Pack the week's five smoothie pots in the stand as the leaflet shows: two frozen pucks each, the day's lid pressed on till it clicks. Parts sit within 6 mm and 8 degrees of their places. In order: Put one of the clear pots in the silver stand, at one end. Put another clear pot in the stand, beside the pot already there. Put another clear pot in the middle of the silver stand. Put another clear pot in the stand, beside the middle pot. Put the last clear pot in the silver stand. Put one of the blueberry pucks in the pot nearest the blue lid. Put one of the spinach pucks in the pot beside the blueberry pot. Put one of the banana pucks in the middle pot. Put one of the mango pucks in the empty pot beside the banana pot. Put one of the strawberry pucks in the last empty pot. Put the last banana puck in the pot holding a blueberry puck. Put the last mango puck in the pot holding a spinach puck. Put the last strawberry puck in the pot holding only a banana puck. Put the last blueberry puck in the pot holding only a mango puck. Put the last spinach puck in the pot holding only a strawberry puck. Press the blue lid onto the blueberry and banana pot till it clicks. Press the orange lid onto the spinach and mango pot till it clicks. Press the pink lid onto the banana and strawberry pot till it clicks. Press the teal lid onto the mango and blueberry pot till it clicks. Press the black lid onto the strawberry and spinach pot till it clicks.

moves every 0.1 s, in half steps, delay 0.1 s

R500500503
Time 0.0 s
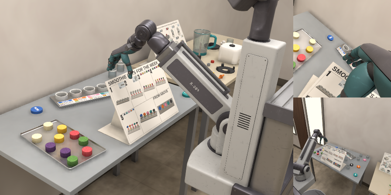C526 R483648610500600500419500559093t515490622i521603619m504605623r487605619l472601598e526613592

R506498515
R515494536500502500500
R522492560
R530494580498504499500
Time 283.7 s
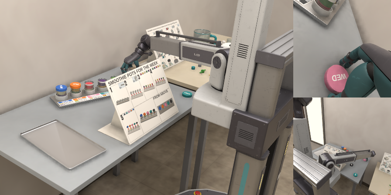C526 R489725796499600500410500457069t515506622i523589623m506589623r491531578l482532570e525670790

R500504500
R500504500
R498504499
R500500500
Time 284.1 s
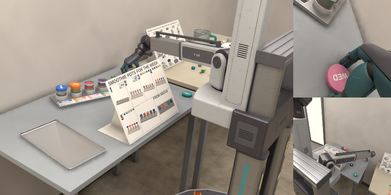C526 R489725796499600500410500457068t515506622i523589623m506589623r491531578l482532570e525671790

Rt501501500
R499500502
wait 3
Rt500501500m500499500
Rt500505500i500497500m500495500
hold
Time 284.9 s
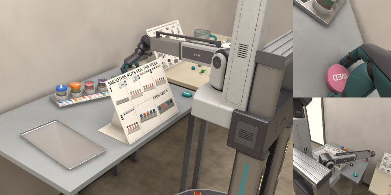C526 R489725796499600500410500457068t515507622i523589623m506589623r491531578l482532570e525671790

Ri500496500m500495500
Ri500495500m500495500
Rt500502500i500495500m500495500
Ri500495500m500494500
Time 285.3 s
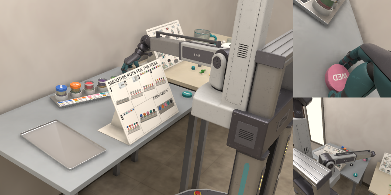C526 R489725796499600500410500457058t515511622i523585623m506583623r491531578l482532570e525671790

Rt499500500i500495500m500499500
Rt500498500i500495500
Rt500504500i500499500m500497499
Rt501513499i500496500m500492499r500499497l501500498
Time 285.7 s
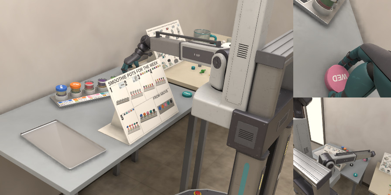C526 R489725796499600500410500457056t515509622i524580623m506581623r491531578l482532570e525671790

Rt501522497i499492500m500489498r500499496l501499496
Rt502523495i499490499m500488497r500499496l502499496
Rt501523495i499488499m500487497r500499496l502499496
Rr500499496l502500496
Rr500499496l501499496
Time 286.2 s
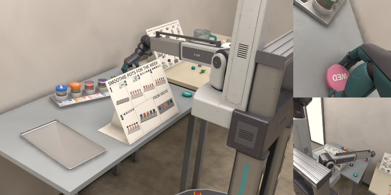C526 R489725796499600500410500457052t516513622i524580623m506580623r491530575l483531566e525671790

Rr500499496l501499496
Rr500499496l500499496
hold
Rr500499496
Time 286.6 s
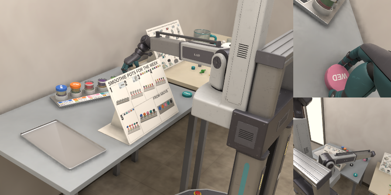C526 R489725796499600500410500457052t515513622i524580623m506580623r492529570l484530560e525671790

R498502499r500500496l500501498
hold
Rr500500496
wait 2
R500484503
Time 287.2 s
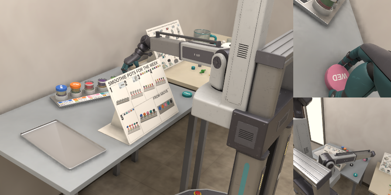C526 R489725796500600500410500457052t515513622i524580623m506580623r492528565l483531557e525671790

R500462503
R499440502
R497424497
R498420496
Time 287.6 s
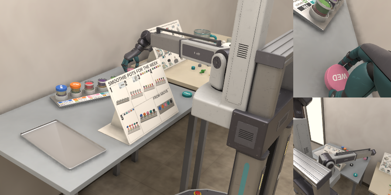C526 R489716796499600500410500457051t515513622i524580623m506579623r492528565l483531556e525664790

R497422495
R490428484
R479440469500498500500
R467456455498490499500
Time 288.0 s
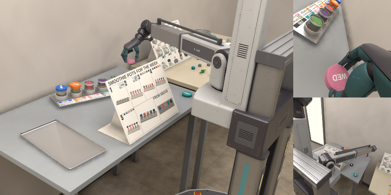C526 R487699793499600500410500456051t515513622i524580623m506579623r492528565l483531556e524649788

R461472447498482499500
R459486443500480500500
R459496440500482500500t502522495i498487499r500501498
R456500437500482500500
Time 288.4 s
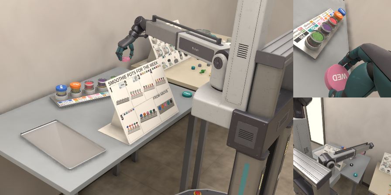C526 R479694781500600501416500446051t515513622i524580623m506579623r492528565l483531556e516643780

R453498438499482502500
R452496436497484500500
R453496435498484499500
R453500438500484500500
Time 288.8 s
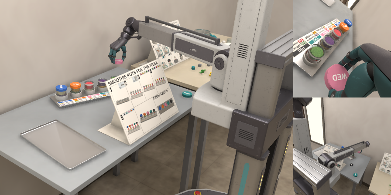C526 R469694767500600500424500435051t516513622i523580623m506579623r492529565l483531556e505643770

R456502440499484502500
R457502439499484502500
R457500439500484500500
R453502438500484500500
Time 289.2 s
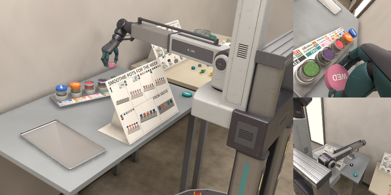C526 R459694754500600500432500427051t516513622i523580623m506579623r492529565l483531556e495643760

R452502439498484499500
R453500438497484500500
R456498437499484502500
R457498436500484500500
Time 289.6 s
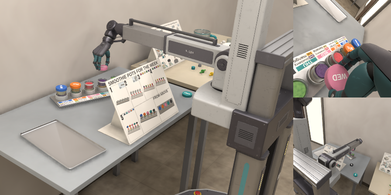C526 R449694740500600500442500419051t516513622i523580623m506579623r492529565l483531556e483643750

R457498436500484500500
R456502437499482502500
R455508442499482502500
R465526455500488500500
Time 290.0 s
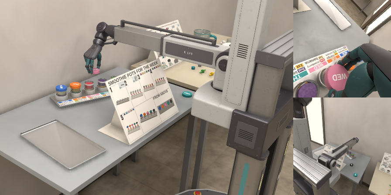C526 R440694726500600500453500412051t516513622i523580623m506579623r492529565l483531556e472643739

R476544470
R487542487499498502500
R497530500
R502516504
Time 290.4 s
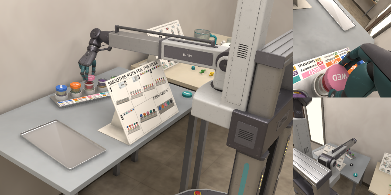C526 R435702720500600500457500410051t516513622i523580623m506579623r492529565l483531556e465650733

hold
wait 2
Rt500521495i499487499r500500498
R500498503
R502498504
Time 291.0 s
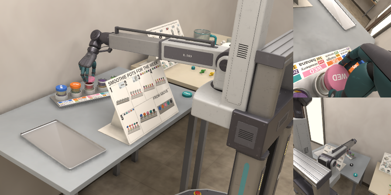C526 R435704720500600500457500410051t516513622i523580623m506579623r492529565l483531556e465652734

hold
R502498501
hold
hold
R500502503
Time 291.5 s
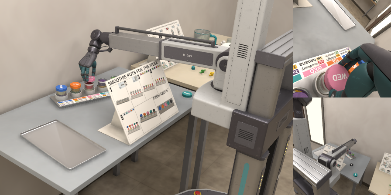C526 R435703720500600500457500410051t515513622i524580623m506580623r492529564l483531556e465651734

R499506502
R500508500
R500506500
R500506500
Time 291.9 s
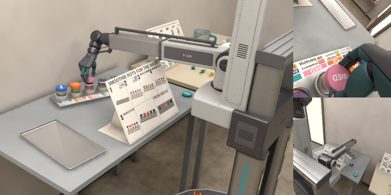C526 R435705720500600500457500410051t515513622i524580623m506580623r492529564l483531556e465652734

R497508500
R499506502498502499500
R500504503
R502504501500500500500
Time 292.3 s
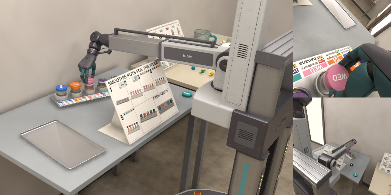C526 R435706720500600499456500410051t515513622i524580623m506580623r492529564l483531556e464654734

R502504501
R499504502
R497504503
R500504503
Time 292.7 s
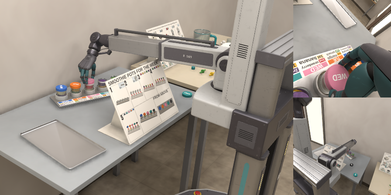C526 R434707720500600500456500410051t515513622i524580623m506580623r492529564l483531556e464655734

R500506503
hold
R500504500
R500504500
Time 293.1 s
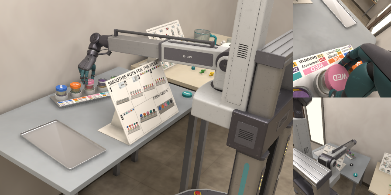C526 R434708720500600500456500410051t515513622i524580623m506580623r492529564l483531556e464655734

R500504500
R499504502
R500504503
R500506503
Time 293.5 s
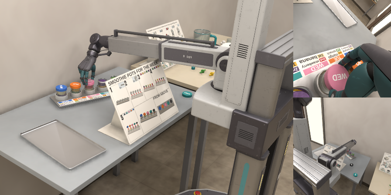C526 R434709720500600500456500410051t515513622i524580623m506579623r492529564l483531556e464656734

R500506500
R499500502t502522495
R499498502
hold
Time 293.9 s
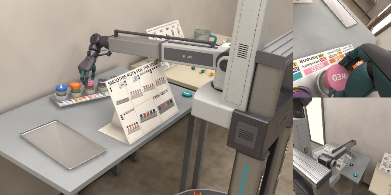C526 R434709720500600500456500410051t516513622i524580623m506579623r492529564l483531556e464656734

hold
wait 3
R502502501
Rt500522495
R500504503
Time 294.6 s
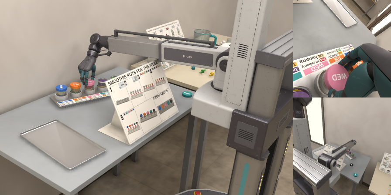C526 R434709720500600500456500410051t517513622i524580623m506579623r492529564l483531556e464656734

R499504502
R499506502
hold
R500508503
hold
R500510503
hold
R500510503
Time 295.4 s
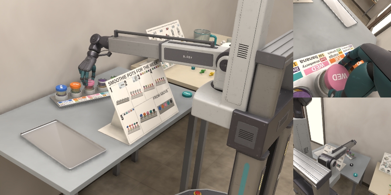C526 R434709720500600500456500410051t517513622i524580623m506579623r492529564l483531556e464657734

Rt499522495
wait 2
R500506503
R500504503
R499502502
R499498502
R499498502
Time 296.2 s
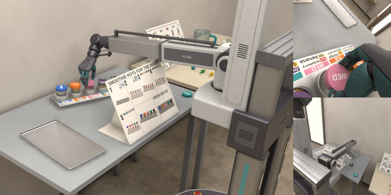C526 R434709720500600500456500410051t516513622i524580623m506579623r492529564l483531556e464657734

R500496503
R500494503
R502492501
R502494501
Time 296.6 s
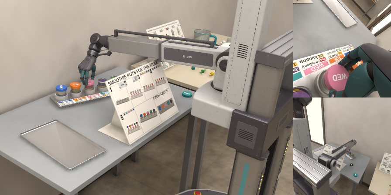C526 R434708720500600500456500410051t515513622i524580623m506579623r492529564l483531556e464656734

hold
hold
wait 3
R500502500
R500504500
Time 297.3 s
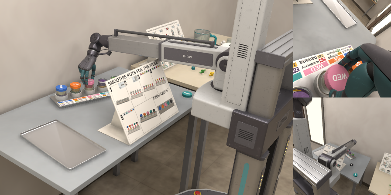C526 R434708720500600500456500410051t515513622i524580623m506579623r492529564l483531556e464655734

R502504501
R502502501
R502502501
R500504503
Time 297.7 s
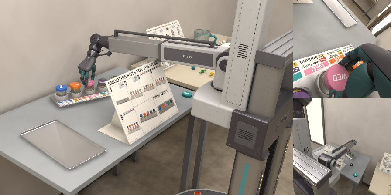C526 R434709720500600500456500410051t515513622i524580623m506579623r492529564l483531556e464656734

R500504503
R500500503
Rt502522495i498487499
hold
hold
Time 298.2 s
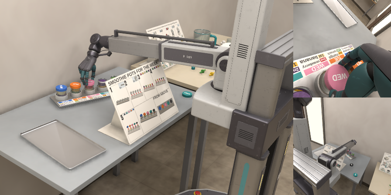C526 R435709720500600500456500410051t515513622i524580623m506579623r492529564l483531556e464656734

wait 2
Rt502521496m500488498
Rt501510499i499494500m500494499r500500499
Rt499500500i500501500m500501500r500500501l499500500
Rt500499500r499500500l500500499
Ri500501500m500501500r500500499l501500500
Rt500499500r500500499l501500500
Rt500499500i500501500m500501500
Rt499495500i500505500m500506500r500500501l500500502
Rt499492499i500507500m500510500r500500505l500499505
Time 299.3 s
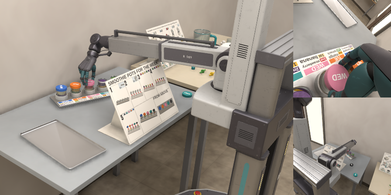C526 R435709720500600500456500410056t516511623i524582623m506582623r492529565l483531556e464656734

Rt499495500m500507500r499502509l499500506
Rt500499500l499501510
Rr499502508l500501508
Rm500499500l500501508
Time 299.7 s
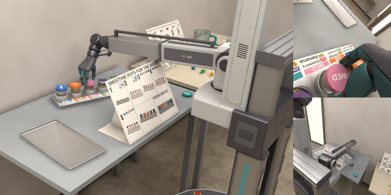C526 R434709720500600500456500410070t515505622i524589623m506590623r491530572l482531562e464656734

Rr500501503
hold
Rl500501502
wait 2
R499482502
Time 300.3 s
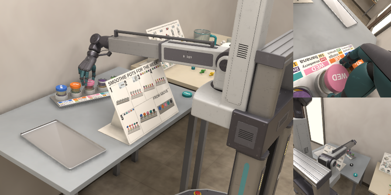C526 R434709720500600500456500410068t515506622i524589623m506589623r491532578l482532570e464656734

R499460502
R505440504
R513434506
R538450514
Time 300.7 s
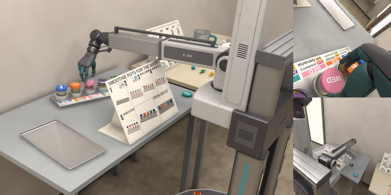C526 R435701720500600500456500410068t515506622i524589623m506589623r491532578l482532570e465650734

R561472520
R570490522
R570498522
R573500522
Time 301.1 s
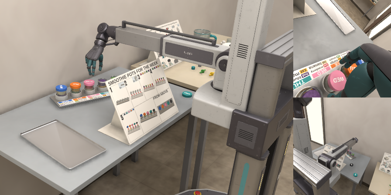C526 R446694723500600500456500410068t515506622i524589623m506589623r491532578l482532570e475643736

R576500521
R577502523
R575504526
R575504523
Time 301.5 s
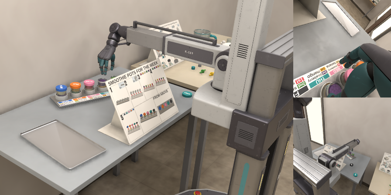C526 R462694728500600500456500410068t515506622i524589623m506589623r491532578l482532570e490643739

R574504520
R576504521
R576504521
R576504521
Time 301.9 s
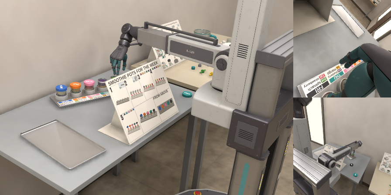C526 R478695733500600500456500410068t515506622i524589623m506589623r491532578l482532570e506644742

R576502524
R576504524
R576506521
R574504520
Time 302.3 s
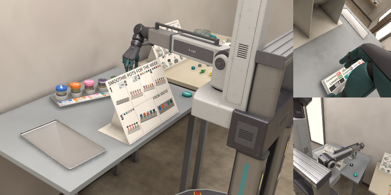C526 R495696737499600500456499410068t515506622i524589623m506589623r491532578l482532570e521645745

R573502519
R573504519
R575508516
R576508511
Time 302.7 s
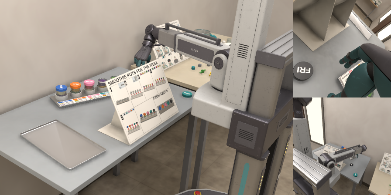C526 R512697741499600500456499410068t515506622i524589623m506589623r491532578l482532570e535646748

R575506507501498498500
R576506503
R578508500
R576510496500498497500
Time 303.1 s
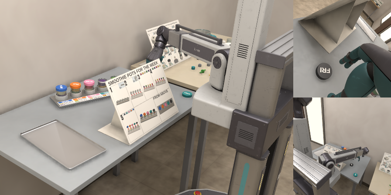C526 R529698743499600500457500410068t515506622i524589623m506589623r491532578l482532570e550647748

R576510490
R576510490
R577510489
R574512489498498499500
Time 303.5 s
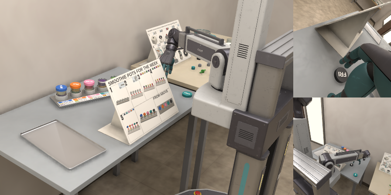C526 R546700741500600500457500410068t515506622i524589623m506589623r491532578l482532570e564648745

R570516491
R569518489501496498500
R570522485
R561534486
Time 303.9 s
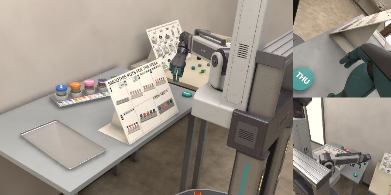C526 R562703738499600500459500409068t515506622i524589623m506589623r491532578l482532570e577651742

R553550489
R534564494
R514568499
R503554503
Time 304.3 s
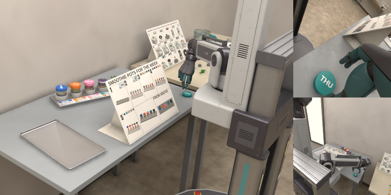C526 R573714736499600500459500409068t515506622i524589623m506589623r491532578l482532570e587659739

R499534502
R499516502
hold
hold
